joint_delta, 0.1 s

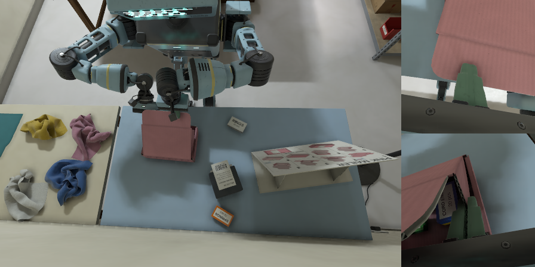R joints 139 36 -110 132 43 -83 111, 528 -131 109, 76 -1 -65, -8 -99 -7, 2. L joints 145 16 -89 90 107 -95 74, 504 26 220, 8 0 -100, -2 -100 0, 0. Torso joints 307. Base. Camera 845 197 980, -33 -9 -94, -9 99 -6

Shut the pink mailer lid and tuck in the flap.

R502502499504496502495513 L495488500495493508507500 B500500500
